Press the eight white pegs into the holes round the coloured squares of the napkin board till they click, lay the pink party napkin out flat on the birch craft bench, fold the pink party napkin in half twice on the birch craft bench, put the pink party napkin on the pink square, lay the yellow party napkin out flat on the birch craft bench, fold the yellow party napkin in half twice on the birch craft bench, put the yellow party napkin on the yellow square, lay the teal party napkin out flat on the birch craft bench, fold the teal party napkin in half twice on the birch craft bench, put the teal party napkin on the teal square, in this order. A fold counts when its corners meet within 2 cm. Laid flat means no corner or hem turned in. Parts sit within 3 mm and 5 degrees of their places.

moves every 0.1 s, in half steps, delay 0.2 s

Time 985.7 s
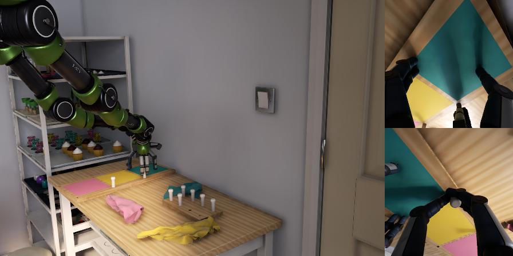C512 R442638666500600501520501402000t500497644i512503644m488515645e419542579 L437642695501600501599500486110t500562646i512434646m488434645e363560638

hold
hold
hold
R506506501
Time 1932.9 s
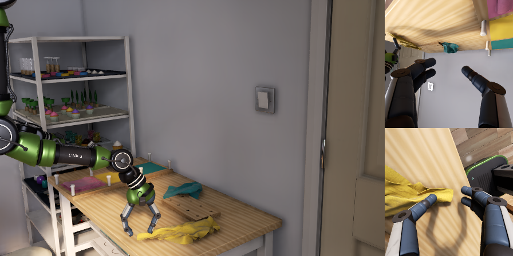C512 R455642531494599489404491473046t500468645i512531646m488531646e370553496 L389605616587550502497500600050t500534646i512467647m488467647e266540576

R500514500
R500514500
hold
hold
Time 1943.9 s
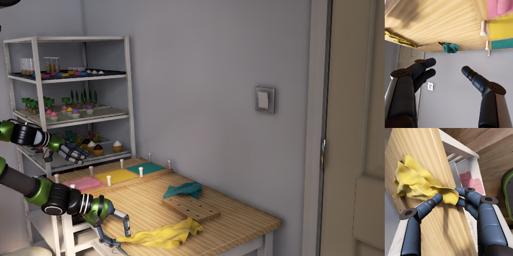C512 R440645526554584508421554471022t500480645i512519646m488519647e353546476 L389605616587550502497500600050t500534646i512467647m488467647e266540576

Rt500504500i500496500m500496500
Rt500505500m500495500
Ri500496500
Rt500505500i500495500m500495500
Rt500505500m500495500
Rt500505500i500495500m500495500
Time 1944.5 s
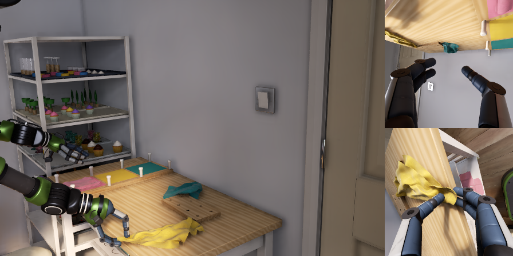C512 R440645526554584508421554471015t500484645i512515646m488515647e353546476 L389605616587550502497500600050t500534646i512467647m488467647e266540576

Rt500505500i500495500m500498500
Rt500505500i500495500m500500499
Rt500505500i500495500
Rt500505500i500495500
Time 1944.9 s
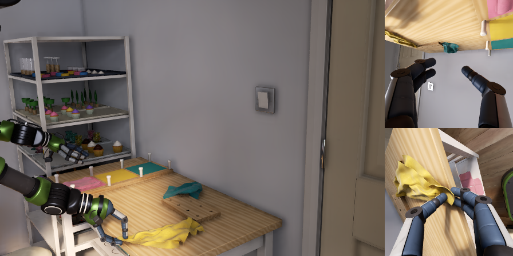C512 R440645526554584508421554471005t500489645i512510647m488512647e352546476 L389605616587550502497500600050t500534646i512467647m488467647e266540576

Rt500505500i500495500
Rt500505500i500495500m500501500
Rt500503499i500496499
Rt500505498i500495498m500497500
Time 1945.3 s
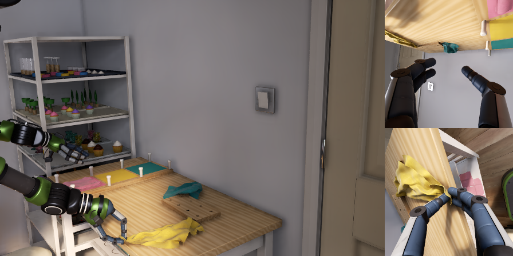C512 R440645526554584508421554471000t500494646i512507648m488513646e353546476 L389605616587550502497500600050t500534646i512467647m488467647e266540576

Rt500509495i500492496m500494498
Rt500510495i500491496m500493498
Rt500507497i500493497m500495499
Rt500505498i500494497m500497499
hold
Rt500506497i500493497m500496499
hold
Ri500492497
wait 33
R502498500
R502496500
R502492500
R502490500
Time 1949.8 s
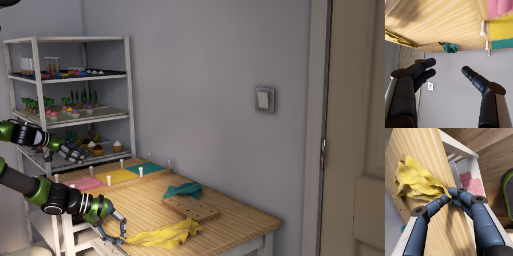C512 R440645526554584508421554471000t500496646i512507648m488512647e352546476 L389605616587550502497500600050t500534646i512467647m488467647e266540576

R502488502
R498490500t500507497
R498490500
R498492500
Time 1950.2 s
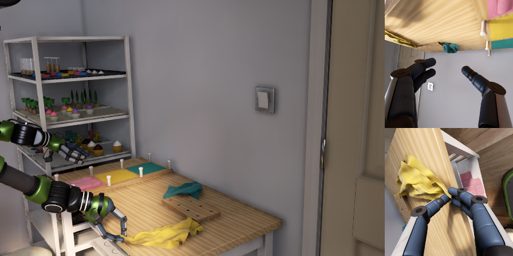C512 R441643526554584508421554471000t500496646i512507648m488511646e352546476 L389605616587550502497500600050t500534646i512467647m488467647e266540576

R500494500
hold
hold
hold
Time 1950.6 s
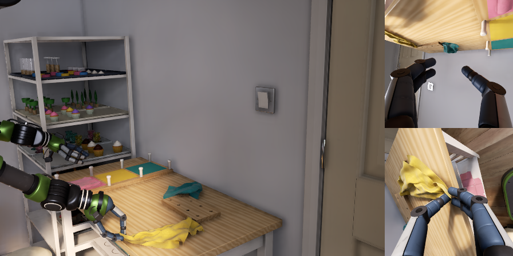C512 R440642526554584508421554471000t500496646i512507648m488511646e351545475 L389605616587550502497500600050t500534646i512467647m488467647e266540576

hold
R502498500
R504494503502500502500
R504490503504500503500
R505486503503500505500
R505486505503500505500
R505484503504500503500
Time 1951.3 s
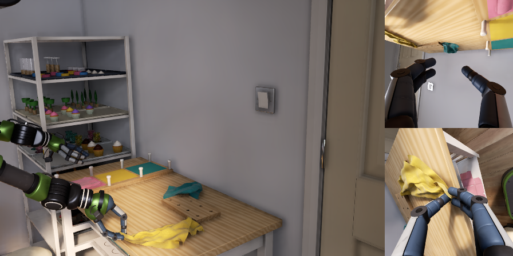C512 R441641527554584508421554471000t500496646i512507648m488511646e350545475 L389605616587550502497500600050t500534646i512467647m488467647e266540576

R504486503504500503500
R504486503504500503500
R504486503503500505500
R505484503505500505500
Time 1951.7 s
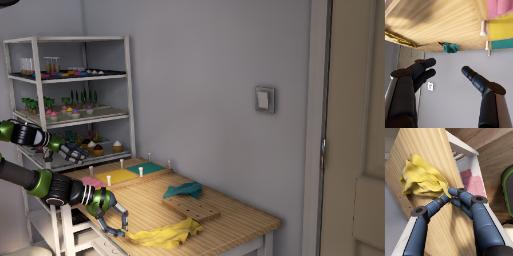C512 R442639527552585510420552472000t500496646i512507648m488511646e348544476 L389605616587550502497500600050t500534646i512467647m488467647e266540576

R505486505
R505486505504500503500
R505486505504500503500
R505486503503500505500
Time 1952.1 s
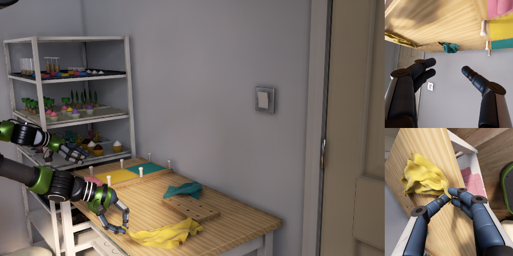C512 R442637528550586512418551473000t500496646i512507648m488511646e346544476 L389605616587550502497500600050t500534646i512467647m488467647e266540576

R505486503503500505500
R504488503503500505500
R503486505504500503500
R503486505504500503500
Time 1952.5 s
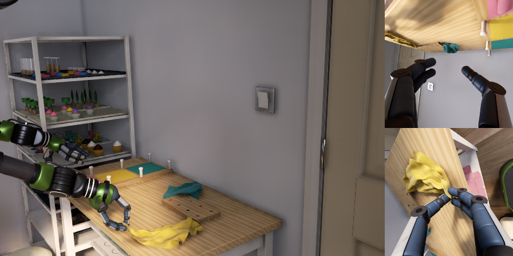C512 R443634529548587513417550474000t500496646i512507648m488511646e345544477 L389605616587550502497500600050t500534646i512467647m488467647e266540576

R505486503503500505500
R505486503503500505500
R505486505503500505500
R503486505504500503500
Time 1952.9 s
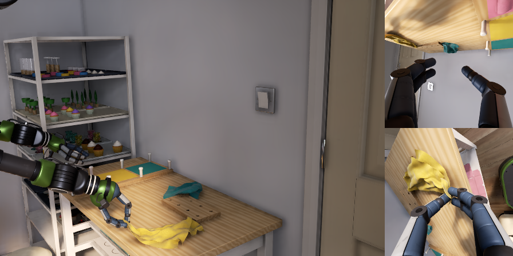C512 R444632529546588515416548475000t500496646i512507648m488511646e344543478 L389605616587550502497500600050t500534646i512467647m488467647e266540576

R504484503505500503500
R504486503
R505486503503500505500
R505486503503500505500
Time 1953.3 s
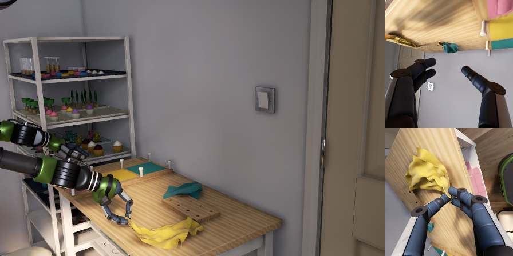C512 R444630530544588517415547476000t500496646i512507648m488511646e343543479 L389605616587550502497500600050t500534646i512467647m488467647e266540576

R505486505503500505500
R505486505503500505500
R505486505504500503500
R505486503504500503500
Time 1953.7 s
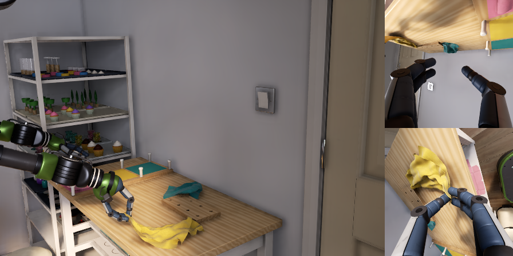C512 R445628531542589519414545477000t500496646i512507648m488511646e342543480 L389605616587550502497500600050t500534646i512467647m488467647e266540576

R505486503505500503500
R504488503504500503500
hold
hold
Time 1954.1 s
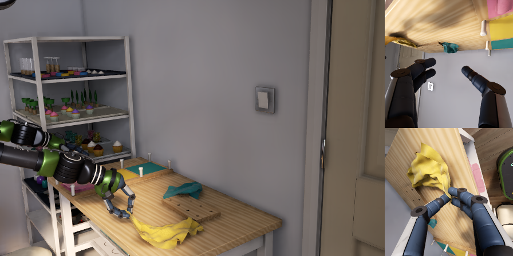C512 R446625531540589521413544478000t500496646i512507648m488511646e341543481 L389605616587550502497500600050t500534646i512467647m488467647e266540576

hold
hold
hold
R502496500
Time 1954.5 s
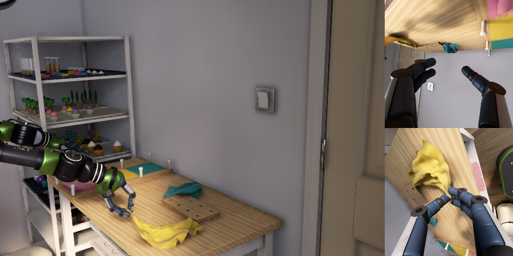C512 R446625532539589521413543479000t500496646i512507648m488511646e341543481 L389605616587550502497500600050t500534646i512467647m488467647e266540576

R502492502
R502488502500500502500
R502486502
R501486504
R501486504
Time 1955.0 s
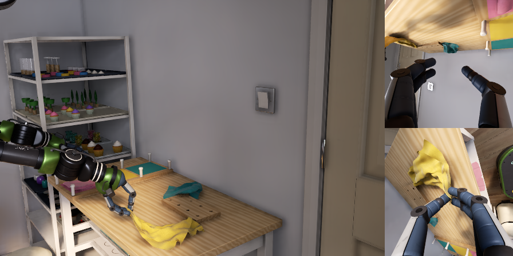C512 R446624532539590521412543479000t500496646i512507648m488511646e341543481 L389605616587550502497500600050t500534646i512467647m488467647e266540576

R503486505500502500500
R504484503
R504484503
R504486503500502502500
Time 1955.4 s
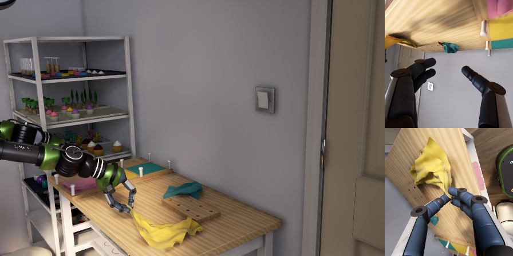C512 R446621533539590521412543479000t500496646i512507648m488511646e341542480 L389605616587550502497500600050t500534646i512467647m488467647e266540576

R503486505
R503484505
R503484505
R501486504
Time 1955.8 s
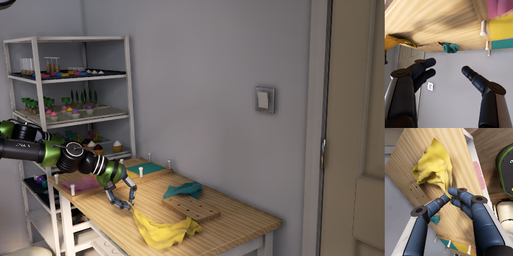C512 R447619533538590520412542480000t500496646i512507648m488511646e341542479 L389605616587550502497500600050t500534646i512467647m488467647e266540576

R501486504
R503486505500502502500
R504486503
R503486505
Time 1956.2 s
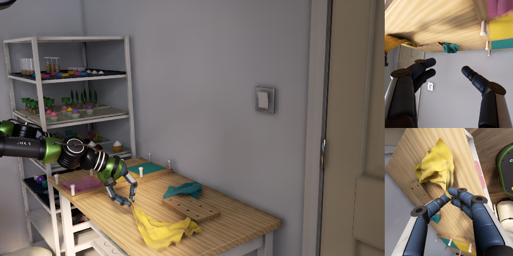C512 R447616534538590520411542480000t500496646i512507648m488511646e341542479 L389605616587550502497500600050t500534646i512467647m488467647e266540576

R503486505
R503486505
R503486505
R503486505
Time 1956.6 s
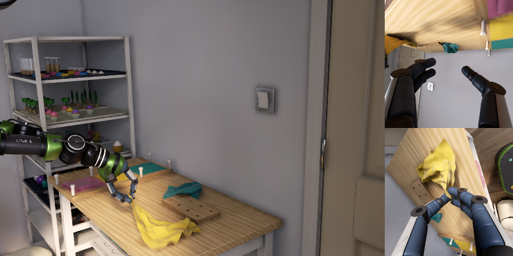C512 R448614535537591520411541481000t500496646i512507648m488511646e342542478 L389605616587550502497500600050t500534646i512467647m488467647e266540576

R503486505502502502500
R503486505
R501486504
R501486504
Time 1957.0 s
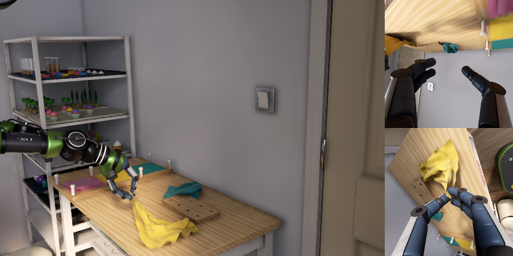C512 R448612536537591520411541481000t500496646i512507648m488511646e342542478 L389605616587550502497500600050t500534646i512467647m488467647e266540576

R501486504
R503486505500502500500
R503486505
R503486505
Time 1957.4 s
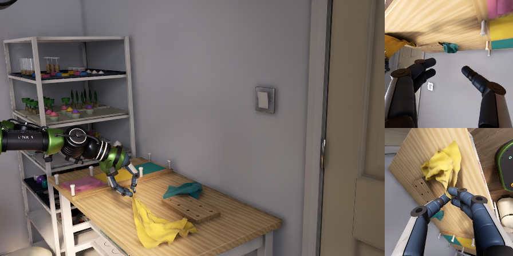C512 R448609536537591520410540482000t500496646i512507648m488511646e342543477 L389605616587550502497500600050t500534646i512467647m488467647e266540576

R501486504
R501486506500500502500
R501486506500502502500
R503486507
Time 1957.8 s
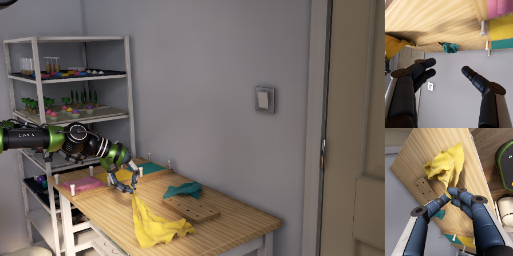C512 R449607537537591520410540482000t500496646i512507648m488511646e343543477 L389605616587550502497500600050t500534646i512467647m488467647e266540576

R503486505
R503486505
R501486504
R501486504500502502500
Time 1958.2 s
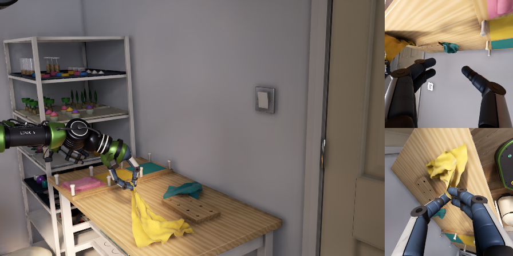C512 R449605538536591519410539483000t500496646i512507648m488511646e344543476 L389605616587550502497500600050t500534646i512467647m488467647e266540576

R501486504
R501486504
R503486505
R503486505
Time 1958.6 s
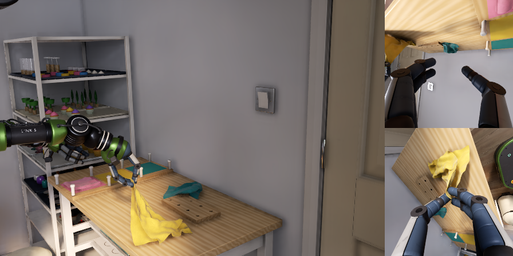C512 R449602539536591519409539484000t500496646i512507648m488511646e345543476 L389605616587550502497500600050t500534646i512467647m488467647e266540576

R503486507
R501486506500502502500
R501486504
R501486504
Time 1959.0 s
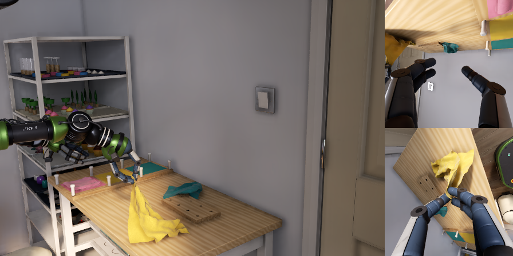C512 R450600540536592519409539484000t500496646i512507648m488511646e345543476 L389605616587550502497500600050t500534646i512467647m488467647e266540576

R503486505
R503486505
R503486505
R502486502500502502500
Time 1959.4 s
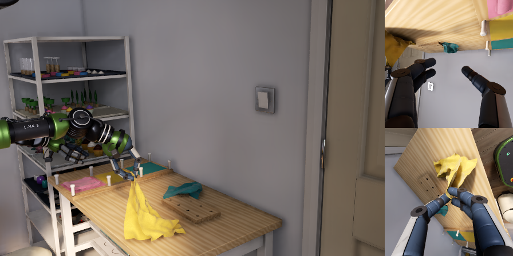C512 R450598541535592518409538485000t500496646i512507648m488511646e346544476 L389605616587550502497500600050t500534646i512467647m488467647e266540576

R502486502
R501484504
R503486505
R503486505
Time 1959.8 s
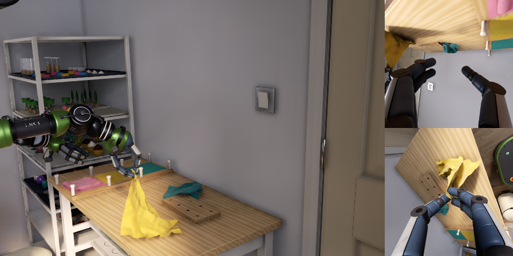C512 R450596541535592518408537485000t500496646i512507648m488511646e347544476 L389605616587550502497500600050t500534646i512467647m488467647e266540576

R503486505
R501486504500502500500
R501486504500502502500
R501486506
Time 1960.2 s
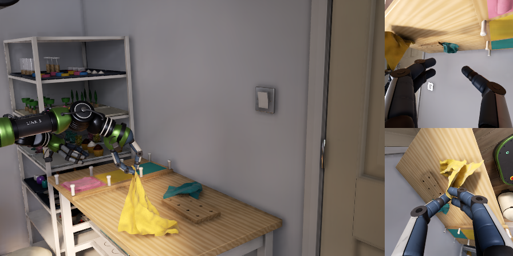C512 R451593542534592518408537485000t500496646i512507648m488511646e348545477 L389605616587550502497500600050t500534646i512467647m488467647e266540576

R501486506
R503486507
R503486507500502500500
R503486507
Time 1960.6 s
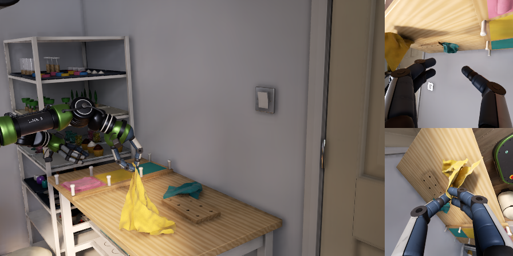C512 R451591543534593517408536486000t500496646i512507648m488511646e349545477 L389605616587550502497500600050t500534646i512467647m488467647e266540576

R501486504
R501486504
R501488506500500502500
R501488506
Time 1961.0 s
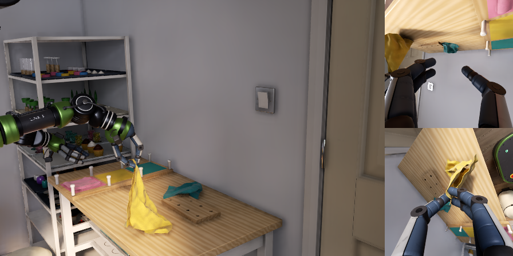C512 R452589544534593517408536487000t500496646i512507648m488511646e351546477 L389605616587550502497500600050t500534646i512467647m488467647e266540576

R501486506
R501486506
R500486508500502500500
R500486508
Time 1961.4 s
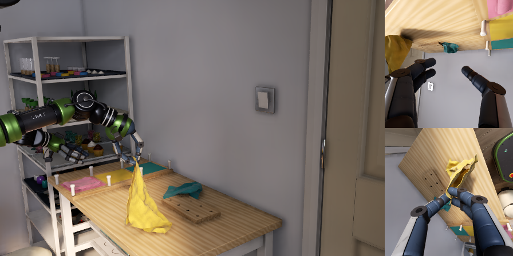C512 R452587545533593517407535487000t500496646i512507648m488511646e352546477 L389605616587550502497500600050t500534646i512467647m488467647e266540576

R501486506
R499486506
R499486506500500502500
R498486508
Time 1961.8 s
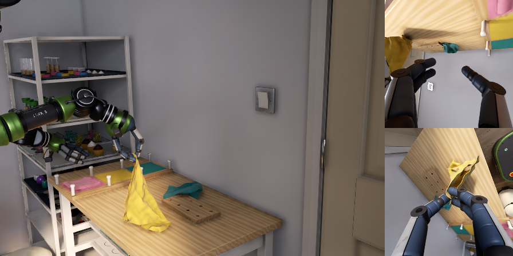C512 R452584546533593517407535488000t500496646i512507648m488511646e353547478 L389605616587550502497500600050t500534646i512467647m488467647e266540576

R500488508
R500488508
R500488508
R498488510502502500500
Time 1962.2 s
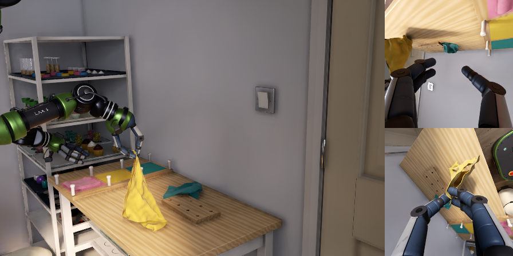C512 R452582548533593516407535487000t500496646i512507648m488511646e355547478 L389605616587550502497500600050t500534646i512467647m488467647e266540576

R498488510
R498488510
R500488508
R500488508
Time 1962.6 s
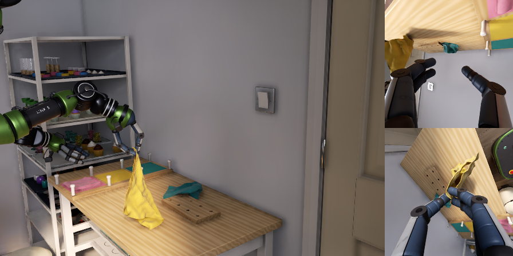C512 R452580549533593517407535488000t500496646i512507648m488511646e356548478 L389605616587550502497500600050t500534646i512467647m488467647e266540576

R500488508
R498488510
R498488510500500502500
R498488510
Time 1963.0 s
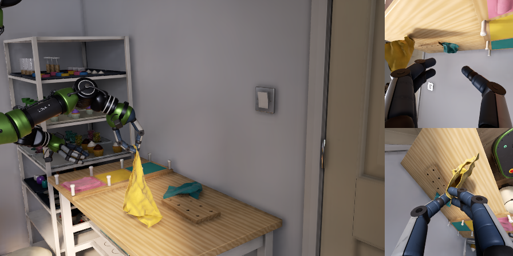C512 R452578551533593517407535489000t500496646i512507648m488511646e358548479 L389605616587550502497500600050t500534646i512467647m488467647e266540576

R498488510
R498488510
R498488510
R498490508
